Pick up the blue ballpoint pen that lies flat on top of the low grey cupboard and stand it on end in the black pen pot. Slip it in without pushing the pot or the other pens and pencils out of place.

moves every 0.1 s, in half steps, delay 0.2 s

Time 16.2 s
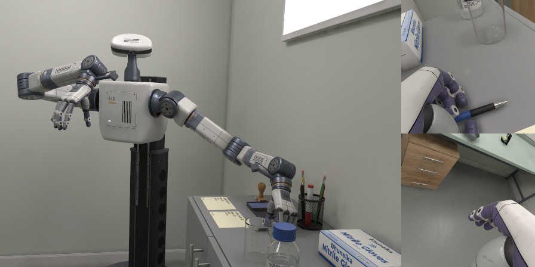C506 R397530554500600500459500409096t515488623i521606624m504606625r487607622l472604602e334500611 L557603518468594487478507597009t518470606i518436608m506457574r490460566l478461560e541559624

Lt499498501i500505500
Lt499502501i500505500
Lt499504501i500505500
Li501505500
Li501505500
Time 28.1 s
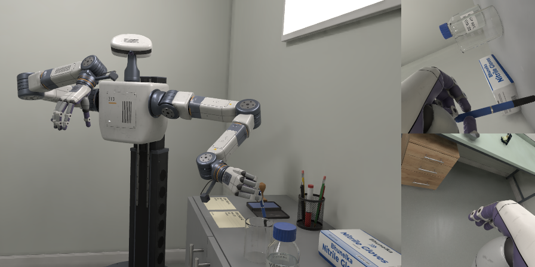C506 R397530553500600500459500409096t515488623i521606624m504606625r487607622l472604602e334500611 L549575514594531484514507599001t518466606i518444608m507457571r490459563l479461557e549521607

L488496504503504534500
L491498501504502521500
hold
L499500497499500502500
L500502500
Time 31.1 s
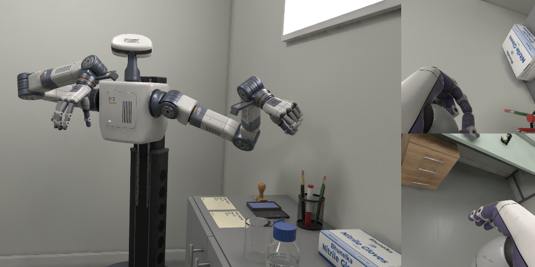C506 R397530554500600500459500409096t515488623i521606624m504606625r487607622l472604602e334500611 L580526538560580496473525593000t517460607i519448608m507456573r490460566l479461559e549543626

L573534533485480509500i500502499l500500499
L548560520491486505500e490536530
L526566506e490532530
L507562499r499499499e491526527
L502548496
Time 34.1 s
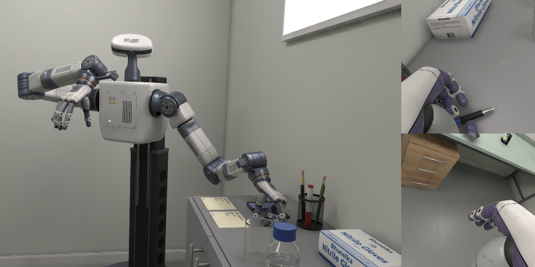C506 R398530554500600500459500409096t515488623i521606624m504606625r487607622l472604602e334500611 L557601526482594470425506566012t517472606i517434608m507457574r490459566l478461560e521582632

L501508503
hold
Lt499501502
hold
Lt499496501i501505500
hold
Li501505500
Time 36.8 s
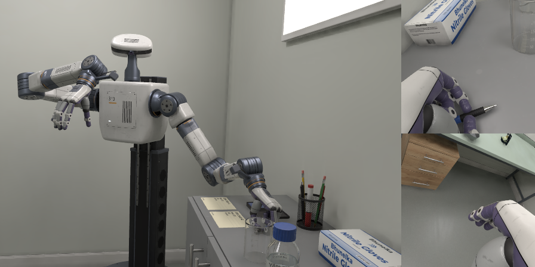C506 R397530554500600500459500409096t515488623i521606624m504606625r487607622l472604602e334500611 L549603512480594471427506568000t518465606i519446608m507456564r490459558l478460552e519581621

L484504472500502500500
L491504485
hold
hold
hold
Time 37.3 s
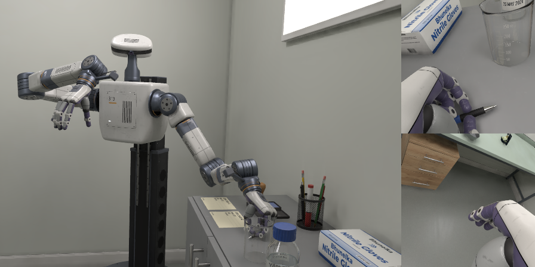C506 R398530554500600500459500409096t515488623i521606624m504606625r487607622l472604602e334500611 L545603506480594472429506570000t518465606i519446608m507456565r490458558l478460553e518580615

Lt500499499i500501499
Lt500501500i500501500
Lt500502500i500498500
Lt500505500i500496500
Lt499509500i499488499m500500502r500500502l500500501
Lt499510501m500501505r500502503l500500503
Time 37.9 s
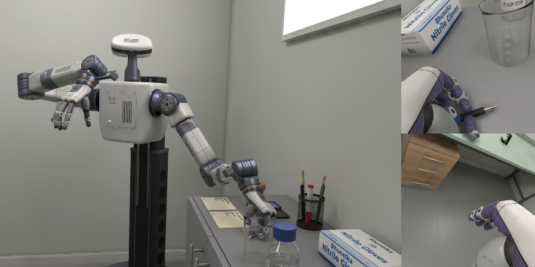C506 R397530554500600500459500409096t515488623i521606624m504606625r487607622l472604602e334500611 L545603506480594472429506570003t518467606i519444608m507456565r490458558l478460553e518580615

Lt498509501m499500506r500502504
Li499498500m499500506r500502504l500500503
L500496500500502500500m500500504
L502484501500506500500t499502500r500500502l500500502
L514476497498508499500t499501500m500500502r500500502
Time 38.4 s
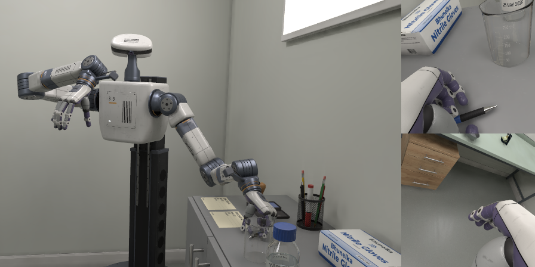C506 R397530554500600500459500409096t515488623i521606624m504606625r487607622l472604602e334500611 L545603506480594472429506570018t517478606i518434607m506456573r490460563l478460557e518579615

L531476489t501495500r500499502l501501502
L541490485500504500500t501494500
L540504482
L530514484500502500500
L516520492t500499500
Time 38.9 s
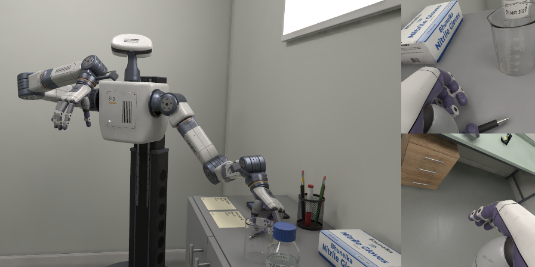C506 R398530554500600500459500409096t515488623i521606624m504606625r487607622l472604602e334500611 L551599503479594473432506573014t517473606i518434607m506456574r490460566l479461559e522575612

L505518498
L500512504
L495512507
L488512512
L484510517t498501501
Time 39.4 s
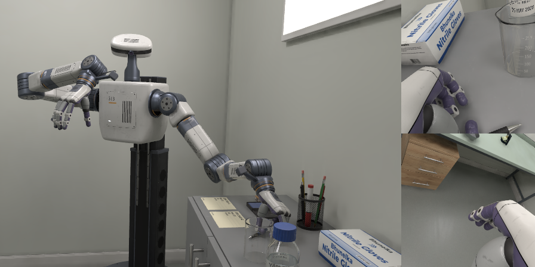C506 R397530554500600500459500409096t515488623i521606624m504606625r487607622l472604602e334500611 L553601503479594472432506573012t519472606i518434607m506456574r490460566l479461559e522575611

L483510519
L488506514t498502502
L492498510
L495492511t498502502
L497486523t498502502
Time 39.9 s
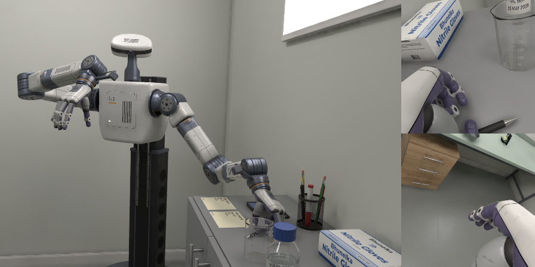C506 R397530554500600500459500409096t515488623i521606624m504606625r487607622l472604602e334500611 L550601506479594472432506573012t518471606i518434607m506456574r490460566l479461559e521577615

L504484538t500501500
L514488556t501500499
L526498558t501499499e515504552
L533506551
L531506535
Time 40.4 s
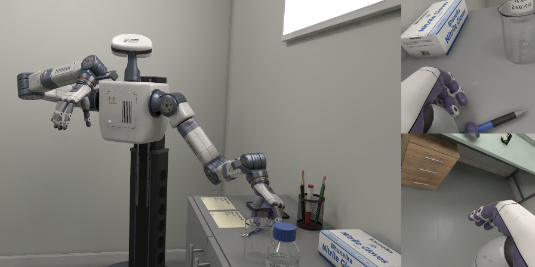C506 R397530554500600500459500409096t515488623i521606624m504606625r487607622l472604602e334500611 L552598516479594472432506573013t517473607i518434607m506456574r490460566l479461559e523579623

L521504522
L511502511
hold
hold
hold
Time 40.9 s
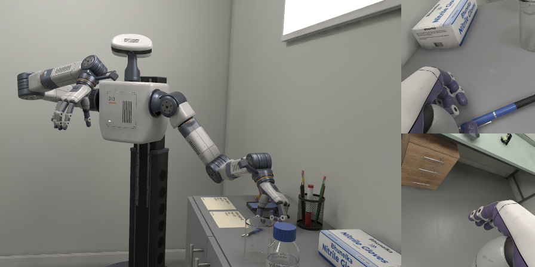C506 R397530554500600500459500409096t515488623i521606624m504606625r487607622l472604602e334500611 L557599521479594472432506573012t517472607i518434607m506456574r490460566l479461559e524578628

L493500486497502497500
L484498470493502495500
L475498451492502492500
L468498441492500492500
L471500449492500492500
L480504466493500495500
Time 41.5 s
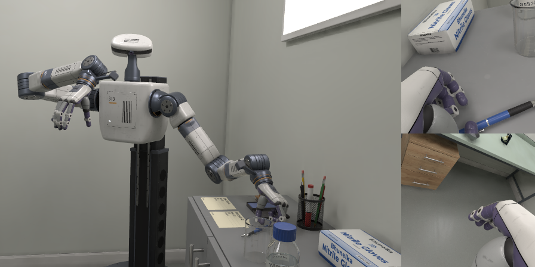C506 R398530554500600500459500409096t515488623i521606624m504606625r487607622l472604602e334500611 L554599514482593469433511574012t517472607i518434607m506456574r490460566l479461559e522579623

L490512483
L496514494
L499512497
L501510498
L505510493
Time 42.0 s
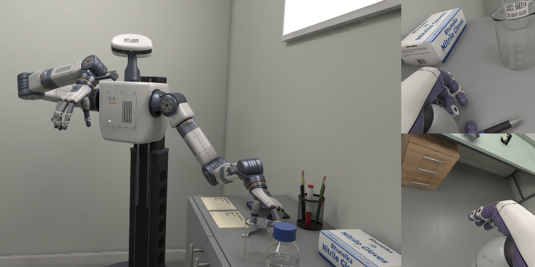C506 R397530554500600500459500409096t515488623i521606624m504606625r487607622l472604602e334500611 L550600508484593466434516573012t517472606i518434607m506456574r490460566l479461559e520580620

L511510489t500501501
L514510486
L512510486t500502501
L509510489t499502501
L506510492
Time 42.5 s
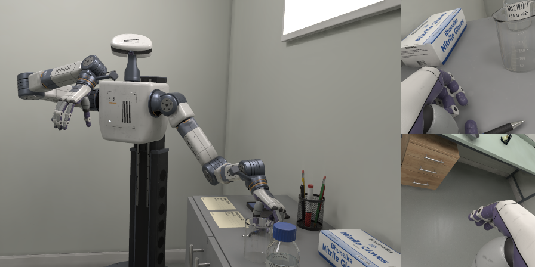C506 R397530554500600500459500409096t515488623i521606624m504606625r487607622l472604602e334500611 L552600506484593466434516573012t518471606i518434607m506456574r490460566l479461559e521578617

L503510497
hold
hold
L501508498t498501501
L501506498
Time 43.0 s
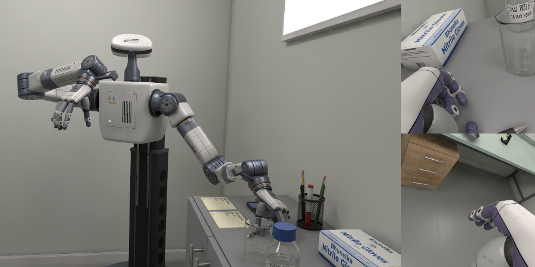C506 R397530554500600500459500409096t515488623i521606624m504606625r487607622l472604602e334500611 L553600504484593466434515573013t518473606i518434607m506456574r490460566l479461559e521577616

L501504498t498500500
L502502501
L502500501
hold
L500498500
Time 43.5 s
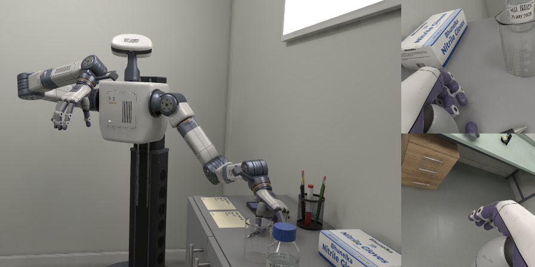C506 R397530554500600500459500409096t515488623i521606624m504606625r487607622l472604602e334500611 L553600504484593466434515573013t517473607i518434607m506456574r490460566l479461559e521577616

L500496500
L500492500
L499490502t501500500
L496488516502500501500
L492492529505500504500
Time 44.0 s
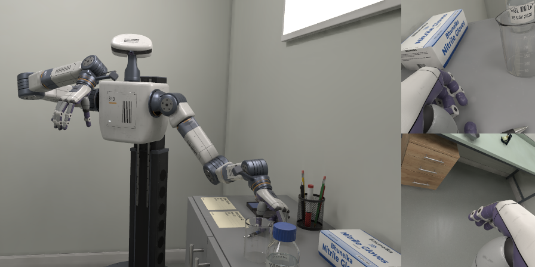C506 R398530553500600500459500409096t515488623i521606624m504606625r487607622l472604602e334500611 L553599504484593466434516573013t516473606i518434607m506456574r490460566l479461559e521577616

L497496549508500508500
L507500561510500508500
L519506564508500508500
L524508551507500505500
L521508533505500504500
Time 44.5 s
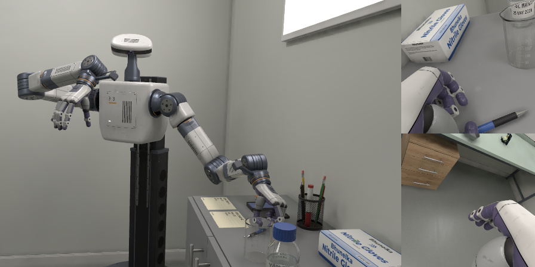C506 R397530553500600500459500409096t515488623i521606624m504606625r487607622l472604602e334500611 L553598514481594471433509574013t517473606i518434607m506456574r490460566l479461559e523578624

L515506517
hold
hold
hold
L501510498500502500500
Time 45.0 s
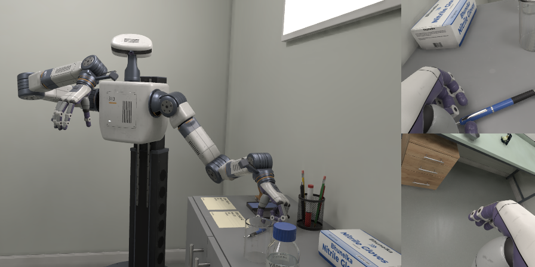C506 R397530554500600500459500409096t515488623i521606624m504606625r487607622l472604602e334500611 L557599520478594473433506574013t517473606i518434607m506456574r490460566l479461559e524578627

L502520496
L501526498
L499522497
L500514500
hold
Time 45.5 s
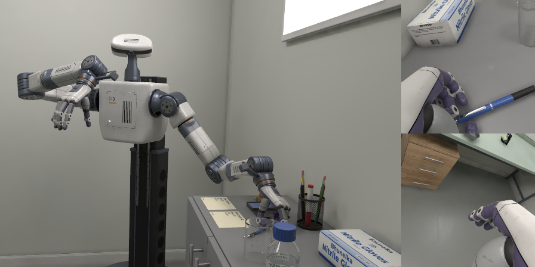C506 R398530554500600500459500409096t515488623i521606624m504606625r487607622l472604602e334500611 L557603520478594473434506574013t517472606i518434607m506456574r490460566l479461559e523579627

L500508500t500500501
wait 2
Lt500496501i501504501
hold
Li500505500
Lt499497501i500505500
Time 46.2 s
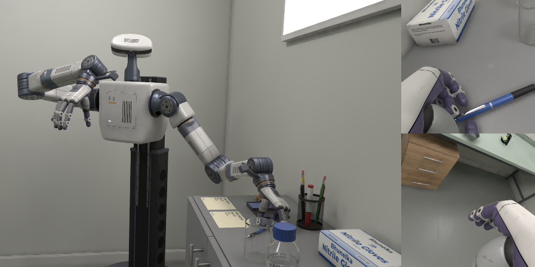C506 R397530554500600500459500409096t515488623i521606624m504606625r487607622l472604602e334500611 L557603520478594473434506574009t518470606i518436608m506456574r490460566l479461559e523579627

Li500505500
Lt499502500i500505500
Lt499504500i500506500
Li501506499
Li501506499
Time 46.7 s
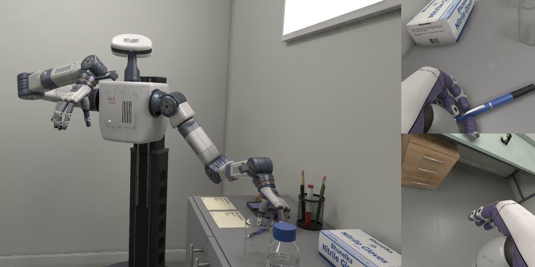C506 R397530554500600500459500409096t515488623i521606624m504606625r487607622l472604602e334500611 L557603520478594473433506574004t518468605i518443608m506456574r490460566l479461559e523579627

Lt499499501i500502499
Lt500496500i501503498m500500498r500500498l500500498
Lt500494498i501504496m500500497r500500497
L500504500i501505496m500500497l501500497
L500502500t500494498i501507496m500500497r500500497
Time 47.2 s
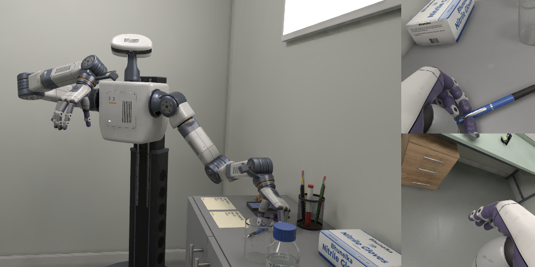C506 R397530554500600500459500409096t515488623i521606624m504606625r487607622l472604602e334500611 L557603520478594473433506574000t519466605i519447608m506456573r490460564l479461558e523579627

L500500500m500500497r500500497l501499498
Lm500500497l500500498
L500500500t499498499i501506498m500500497r500500497l500500498
Lt499500500i501504499m500500497l500500498
Li501504498m500500497r500499498l500499498
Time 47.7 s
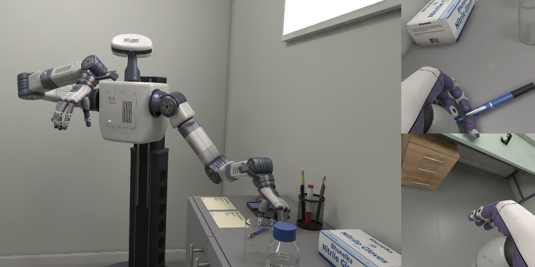C506 R397530554500600500459500409096t515488623i521606624m504606625r487607622l472604602e334500611 L557603520478594473433506574000t518465606i519446608m506456568r490460560l479460555e523579627

L500500500i501503498
L500496500m500499500r499499500
L500488500i500503499m500500502r499499501l500500501
L500476500t500499499
L500466500r500500501
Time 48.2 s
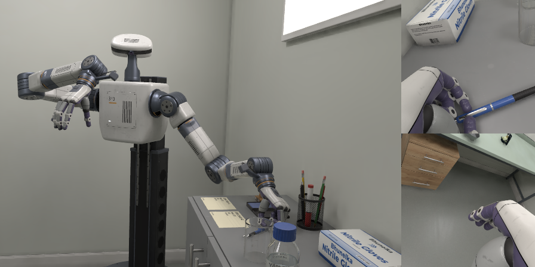C506 R398530553500600500459500409096t515488623i521606624m504606625r487607622l472604602e334500611 L557602520478594473433506574000t518466606i519446608m506456566r490459559l479459553e523579627

L501462498m500500501r500500501l501500501
L501460498t500500499i501502498m500500501
L500462500m500500502r500500502l500501502
L500464500i500502499
L500470500m500500502
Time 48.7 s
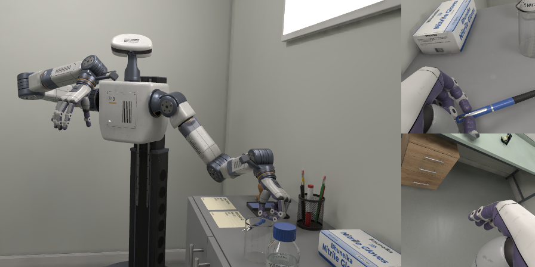C506 R398530553500600500459500409096t515488623i521606624m504606625r487607622l472604602e334500611 L557594520478594473433506574000t518466606i519446608m506456568r490459561l479460555e526577626

L500478500
L500490500r500501501l501500501
L500496500m500500501
hold
hold
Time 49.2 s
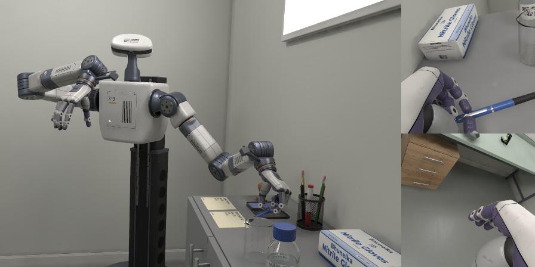C506 R397530554500600500459500409096t515488623i521606624m504606625r487607622l472604602e334500611 L557589520478594473433506574000t518467606i519446609m506456570r490459562l479460557e527575625

L499492497506504492500
L499486497514510482500
L496478494522514474500m500500501r500500501
L494476493525514471500
L493474491524514469500
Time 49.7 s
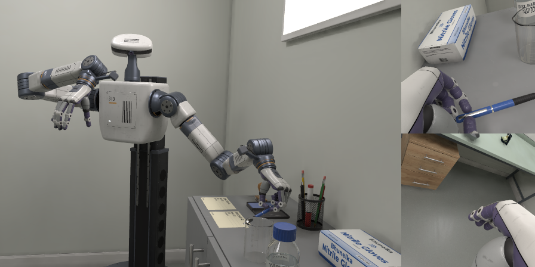C506 R398530554500600500459500409096t515488623i521606624m504606625r487607622l472604602e334500611 L557587520486597481438506578000t518467606i519446609m507456571r490460563l479460557e530572623

L494476489523516466500e535452478
L493478486523516466500e533450477
L491478485521516465500
L490478483521516465500
L490478483519516465500
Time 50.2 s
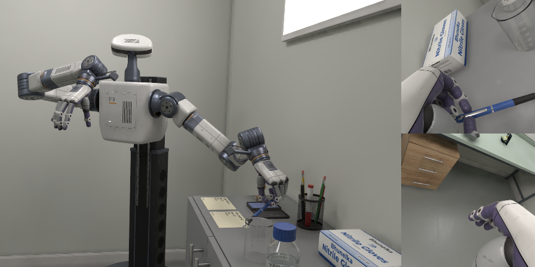C506 R398530554500600500459500409096t515488623i521606624m504606625r487607622l472604602e334500611 L556581518512599501450505586000t518467606i519446609m507457571r490460563l479460557e538560617

L490478483517516464500
L488480482517516464500
L488482482515516463500
L488482482515516463500
L490488483514516462500
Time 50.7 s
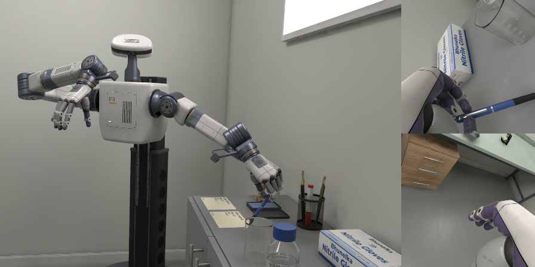C506 R398530554500600500459500409096t515488623i521606624m504606625r487607622l472604602e334500611 L555576514543590512464505593000t518467606i519446609m507457571r490460563l479460557e542549611

L490488483512516462500
L489492485509516463500
L489494485509516463500
L491498485510516461500
L491498485508514460500
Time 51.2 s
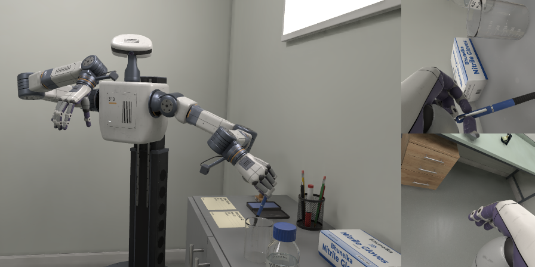C506 R398530554500600500459500409096t515488623i521606624m504606625r487607622l472604602e334500611 L553572510570570512478505597000t518467606i519446609m507457571r490460563l479460557e543542605

L492500488506516459500
L493504491505516461500
L493508495505516463500
L495510496502514464500
L496512498500512468500
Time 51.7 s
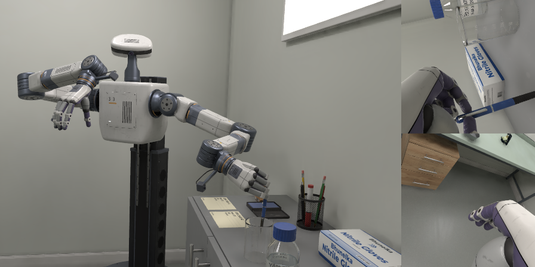C506 R397530554500600500459500409096t515488623i521606624m504606625r487607622l472604602e334500611 L552572507590543506492504600000t518467606i519446609m507457571r490460563l479460557e542541603

L496510498500510474500
L489508500502506486500
L481506499500502494500
L474506500
L474506500500500500500
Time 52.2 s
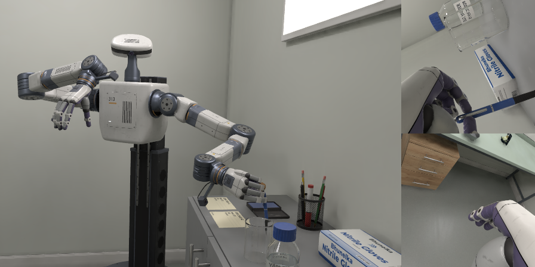C506 R398530554500600500459500409096t515488623i521606624m504606625r487607622l472604602e334500611 L551573506597526499500504600000t518467606i519446609m507457571r490460563l479460557e541544603

L476504501500500504500
L478504500501500513500
L481500499500502522500
L483498499501502529500
L487496501501502529500
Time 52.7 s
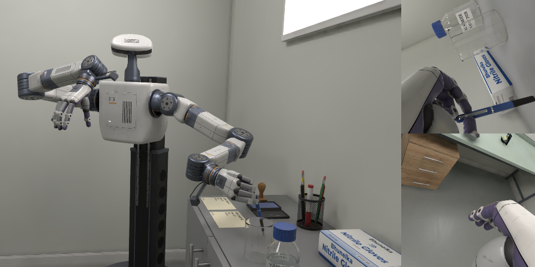C506 R397530553500600500459500409096t515488623i521606624m504606625r487607622l472604602e334500611 L545575506594533499500504600000t518467606i519446609m507457571r490460563l479460557e539546602

L489498500500500526500e509482504
L494498500499500517500e507486503
hold
L500500500
hold
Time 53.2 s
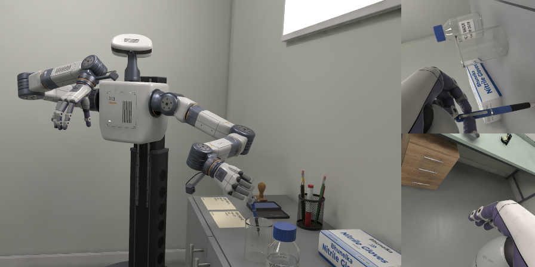C506 R398530554500600500459500409096t515488623i521606624m504606625r487607622l472604602e334500611 L542575506587548498500504600000t518467606i519446609m507457571r490460563l479460557e541543603

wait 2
L500494500
L500486500
L504474502
L508464506
L522444516498496504500
L530426526494494508500
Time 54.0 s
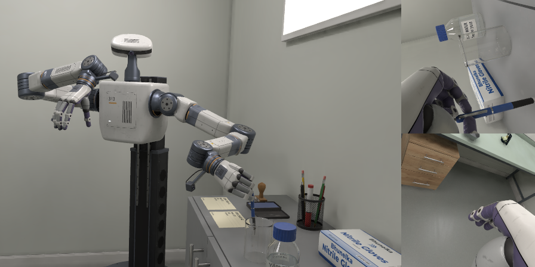C506 R397530553500600500459500409096t515488623i521606624m504606625r487607622l472604602e334500611 L543571506587548498500504600000t518467606i519446609m507457571r490460563l479460557e542540603

L537420531494492510500e527462533
L536428532494494510500e510526539
L546434536493492512500
L558428542490490513500
L567426547490488513500
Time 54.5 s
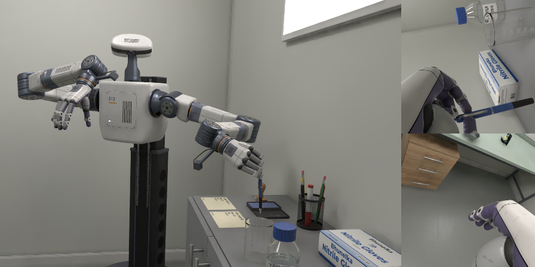C506 R397530554500600500459500409096t515488623i521606624m504606625r487607622l472604602e334500611 L550555513584554500495508600000t518467606i519446609m507457571r490460563l479460557e547538611

L570426551490488513500
L571430553490488513500
L572434552488488512500
L575440553488488512500
L579442555486488514500
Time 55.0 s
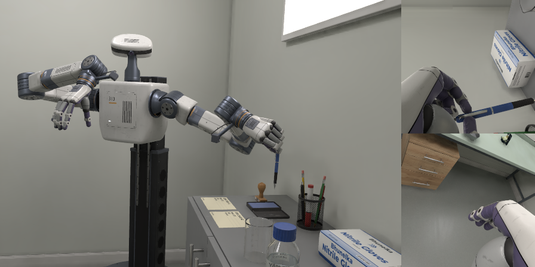C506 R397530554500600500459500409096t515488623i521606624m504606625r487607622l472604602e334500611 L566538525577564502485515598000t518467606i519446609m507457571r490460563l479460557e546548618

L583450556485488515500e497512512
L586460558485486515500
L587478556483486515500
L585504551483484515500
L572530541484486513500
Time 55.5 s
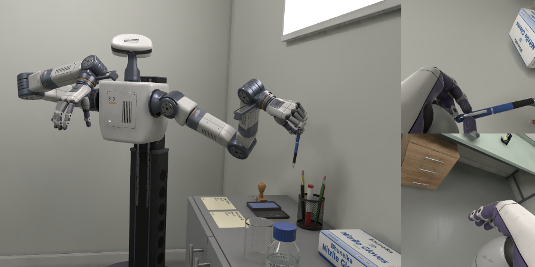C506 R397530554500600500459500409096t515488623i521606624m504606625r487607622l472604602e334500611 L585527538568573501473524593000t518467606i519446609m507457571r490460563l479460557e544552621

L548552524
L526560511495496502500
L510556502
L501540498
L499520497
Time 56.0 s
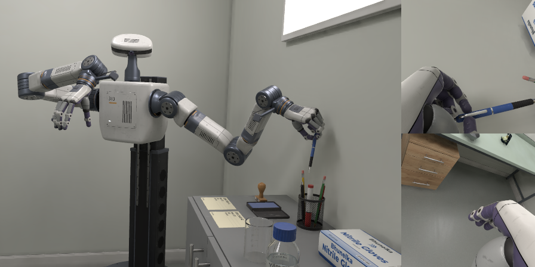C506 R398530554500600500459500409096t515488623i521606624m504606625r487607622l472604602e334500611 L598536545562578499464530588000t518467606i519446609m507457571r490460563l479460557e540560625

hold
hold
hold
L501516498501502498500
L504532495502506494500
L507544494503508493500
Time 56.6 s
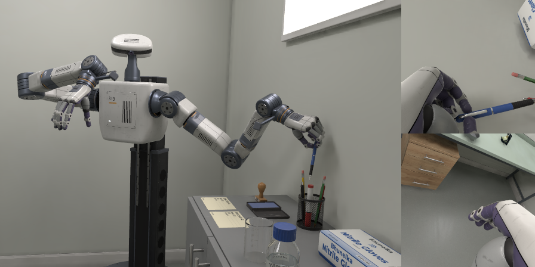C506 R397530554500600500459500409096t515488623i521606624m504606625r487607622l472604602e334500611 L598540545562578499464531588000t518467606i519446609m507457571r490460563l479460557e539562626

L508540492504510491500e496514526
L503538493505510489500
L499536493505512489500
L495540491502510490500
L493544491501508492500
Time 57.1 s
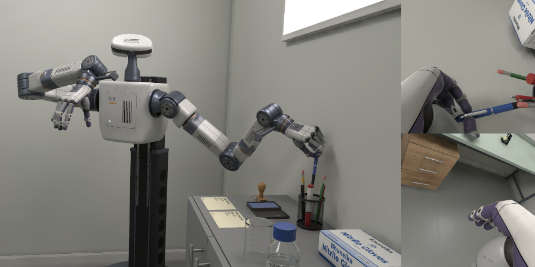C506 R398530554500600500459500409096t515488623i521606624m504606625r487607622l472604602e334500611 L599549543568574497472530591000t518467606i519446609m507457571r490460563l479460557e537566631

L495548491
L496546494
L498544495
L497538497
L499524497
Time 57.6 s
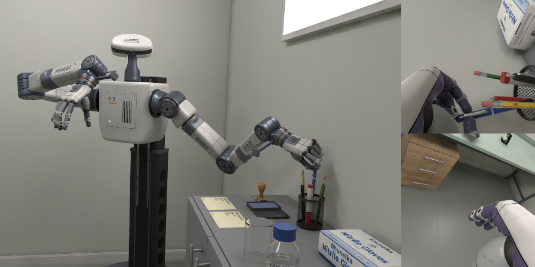C506 R398530553500600500459500409096t515488623i521606624m504606625r487607622l472604602e334500611 L598560541571571494478530593000t518467606i519446609m507457571r490460563l479460557e534571634

L498510499
hold
hold
L500506500499496502500
L498512499499492502500
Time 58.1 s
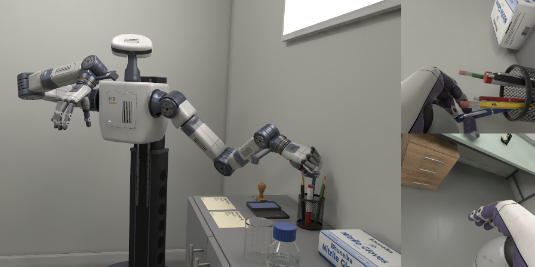C506 R397530554500600500459500409096t515488623i521606624m504606625r487607622l472604602e334500611 L598564541571571494478530593000t518467606i519446609m507457571r490460563l479460557e533572635

L497514501499490502500
L499512502499490502500
L499510502498490504500
L499510502498492504500
L499508502499492502500
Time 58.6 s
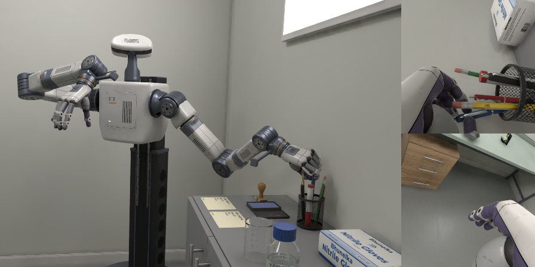C506 R397530554500600500459500409096t515488623i521606624m504606625r487607622l472604602e334500611 L597566541569572499470530591000t518467606i519446609m507457571r490460563l479460557e530574633

L499510502499492502500
L498512499
L498516499500496500500
L498514499
L498512499
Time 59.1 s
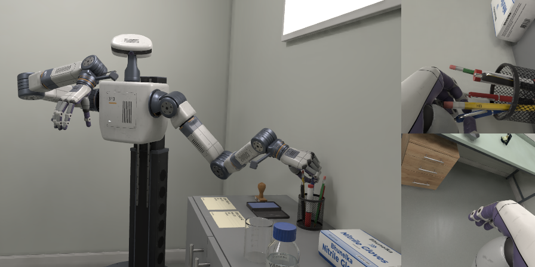C506 R397530554500600500459500409096t515488623i521606624m504606625r487607622l472604602e334500611 L597569541569573502465531589000t518467606i519446609m507457571r490460563l479460557e529575632

L500508500
L500504500
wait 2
Li500501499
Li500501500
Lt500502500i500498500
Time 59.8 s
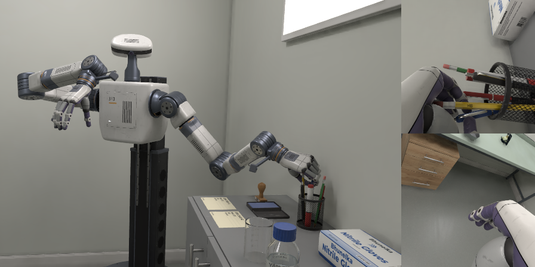C506 R398530554500600500459500409096t515488623i521606624m504606625r487607622l472604602e334500611 L597571541569573502465531588000t518467606i519446609m507457571r490460563l479460557e528576632

Lt500505501i500496500
hold
Lt500501500i499494499m500500501r500500501l500500501
Lt500497500m500500502r500500502l500500502
hold
